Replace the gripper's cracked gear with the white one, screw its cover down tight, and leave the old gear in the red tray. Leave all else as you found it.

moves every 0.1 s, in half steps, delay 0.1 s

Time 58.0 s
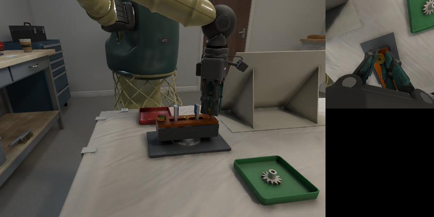C522 R534551390500600500454500411021e423448397

R500478500500508500500
R500480500500516500500
R500476497500524500500
R499474496500532500500e498488504
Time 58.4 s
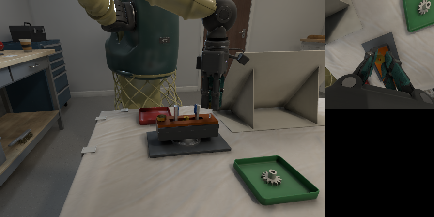C522 R534546390500600500448500414021e422445398

R500482493500536500500e497492502
R500494490500538500500e501494502
R499500484500536500500e501496502
R496500481500536500500e498498501
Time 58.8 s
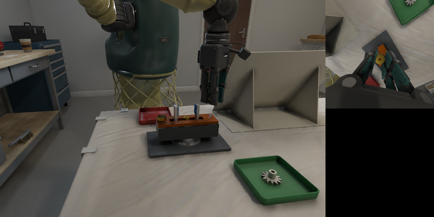C522 R534543388500600500428500431021e422443399

R494500477500536500500
R494500475500536500500
R494500470500536500500
R491500467498536501500
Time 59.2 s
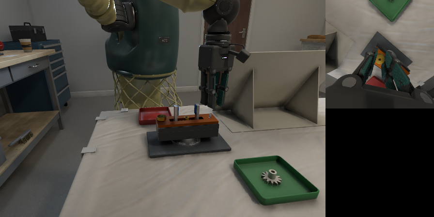C522 R533543382500600500410500457021e421442399

R491502467498536501500e497504500
R493502469500536500500
R493504469500536500500
R493502469500536500500
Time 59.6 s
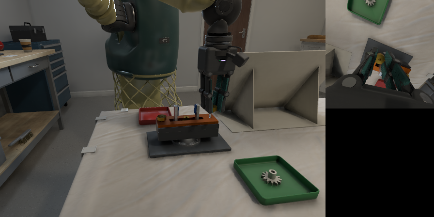C522 R531544374500600500401500483021e421443399

R493504473498536501500
R494504475497536500500e502502499
R496506476499536498500
R494510477500536500500
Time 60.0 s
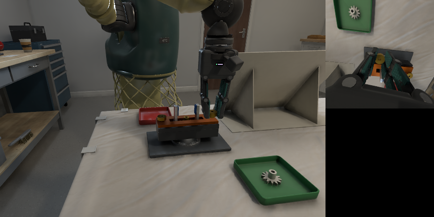C522 R529545368500600500401500511021e422443399

R494514477500536500500
R495516479500536500500
R495520479500536500500e507510495
R497524478498536501500e508514494
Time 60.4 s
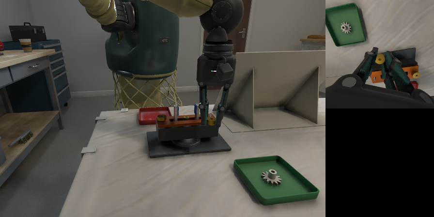C522 R528548364500600500406500535021e423443399

R496528481498536501500
R496528481500536500500
R496528483499536498500
R494530485499536498500
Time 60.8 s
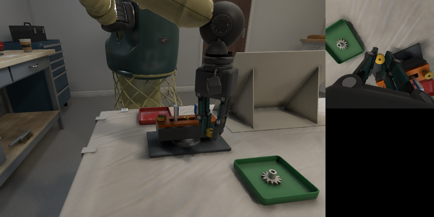C522 R527555358500600500422500563021e426446397

R495530486500536500500
R499530491500536500500e509514496
R499528496498536501500e509514496
R499526496498536501500e510508498
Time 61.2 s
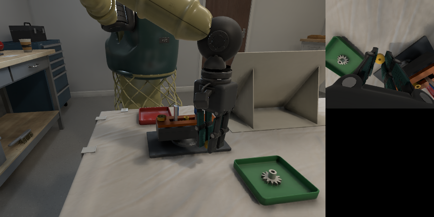C522 R526562356500600500443500582021e428449397

R500524497500536500500
R499526498500536500500
R499526498500536500500
R500526500500534500500
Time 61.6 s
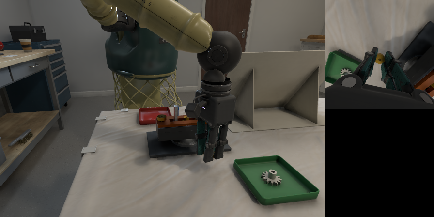C522 R526567355500600500465500594021e430449396

R503522500499528498500
R500516500500520500500
R498510501500510500500
R500506500
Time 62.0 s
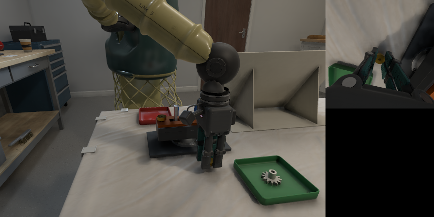C522 R526572355500600500486500599021e433450396

R500506500
R500506500e496510498
hold
hold
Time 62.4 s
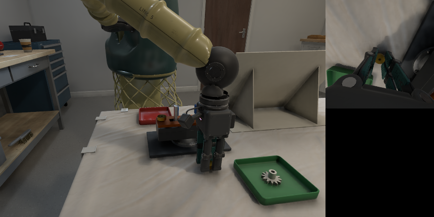C522 R526574355500600500487500599021e433452396

hold
R501502502
R501504502
R500504500
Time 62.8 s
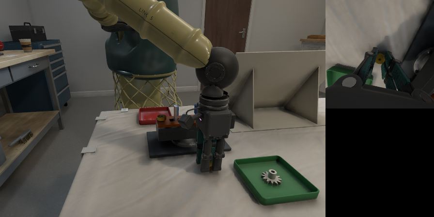C522 R526574355500600500486500599021e433452396

hold
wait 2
R501502502
R501506502
R500506500
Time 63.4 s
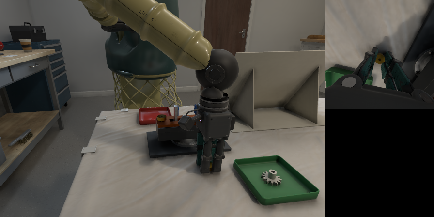C522 R526575355500600500486500599021e433452395

hold
hold
R500504500
R500502500500500500517
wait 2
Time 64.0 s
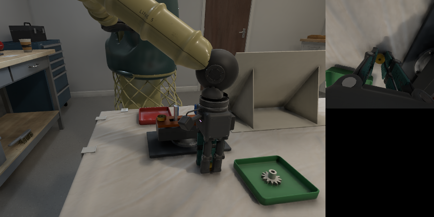C522 R526575355500600500486500599021e433452395

hold
R501496502
R501484502
R500472503500502500500
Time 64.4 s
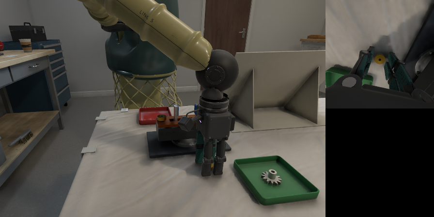C522 R526575355500600500486500599038e433452395

R501460502500514500500
R501456502500526500500
R501472502500520500500e495486503
hold
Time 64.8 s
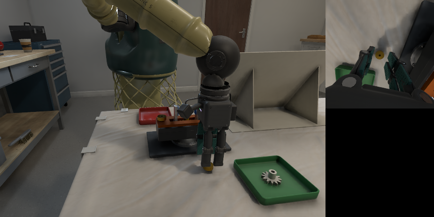C522 R526567355500600500497500600038e432447397

hold
hold
R498482501500516500500
R495466503500532500500
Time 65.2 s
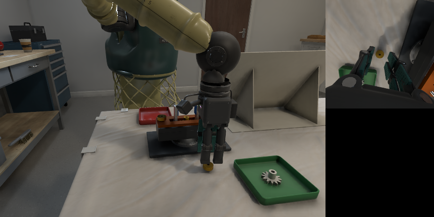C522 R526567355500600500500500600038e431447397

R493460505500536500500
R493462505501536502500e491474509
R492464503501536502500
R492466503500538500500
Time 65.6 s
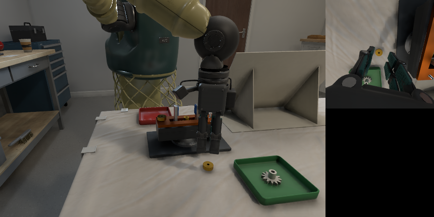C522 R524559356500600500526500597038e430441399

R492468506500538500500
R492468506500536500500
R490474507500536500500e490478510
R490476507500536500500e490480510
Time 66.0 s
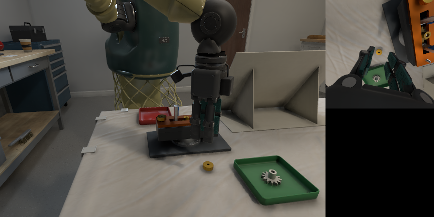C522 R522551356500600500555500583038e427433402

R490480507501536502500e494480509
R490480507501536502500
R489484508500536500500
R487486509500536500500
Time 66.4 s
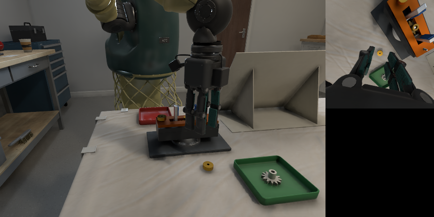C522 R520547358500600500574500567038e426429403

R484490511500536500500
R484490511500538500500e490482510
R483488514501538502500
R481488515501536502500
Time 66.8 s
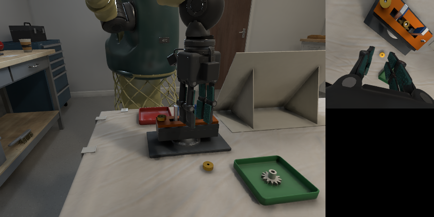C522 R517545360500600500590500544038e425424406

R480488517500536500500
R479490519500536500500e485478513
R479490519500536500500
R478492520500536500500
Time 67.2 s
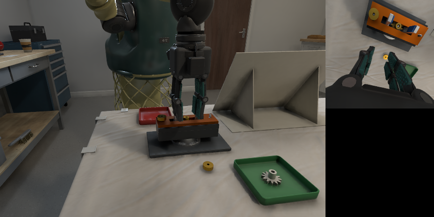C522 R511542364500600500599500513038e422417410

R478492520500536500500
R480492521501536502500e491478516
R479494519501538502500
R479496519500538500500
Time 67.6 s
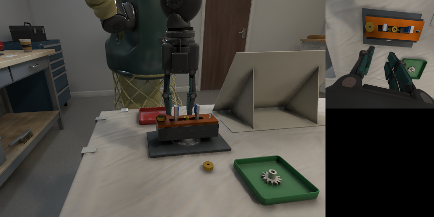C522 R507541368500600500599500488038e420413413

R480496521500536500500
R483494521500536500500e499478516
R487496519500536500500
R487498519501536502500
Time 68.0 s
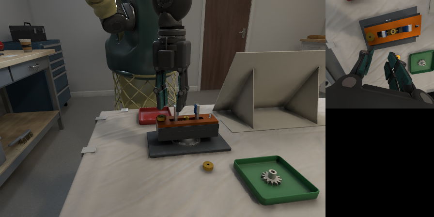C522 R503540372500600499592499461038e420407417

R488496518501536502500
R490496517500536500500e508480514
R491498516500536500500e509482513
R493502515500538500500e516480513
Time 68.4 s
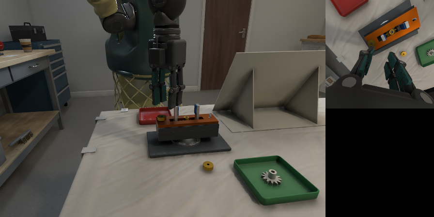C522 R500539376500600500577500437038e422402420

R496502515500538500500
R496500515500536500500
R495502513500536500500
R494506512500536500500
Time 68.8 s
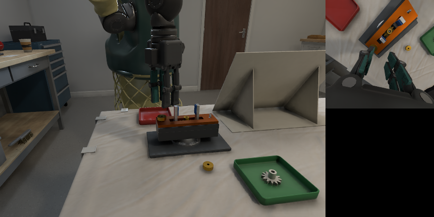C522 R499540379500600500556500417038e426397424

R496506512500536500500e521486510
R496506512500536500500e521488510
R496506512500536500500e527488510
R499508513500536500500
